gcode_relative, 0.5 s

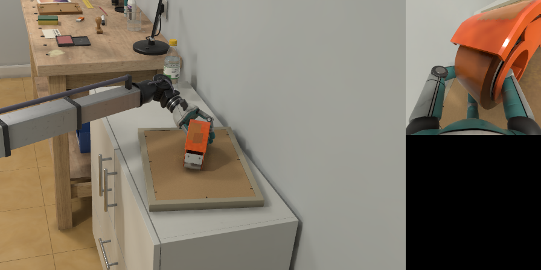R 945 154 73, 47 -77 -43, -57 10 -81, 12, tips 0 -13 144, 9 10 144, -14 5 144. Camera 345 -1273 924, 33 82 -48, 94 -34 8

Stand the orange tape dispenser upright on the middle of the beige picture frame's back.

G91 G1 X-6.1 Y8.5 Z6.8 A-1.0 B-0.8 C0.1 S46.2
M100 (thumb) 0.0 -9.8 1.8
M100 (index) 14.5 4.1 2.3
M100 (middle) -14.1 12.7 2.8
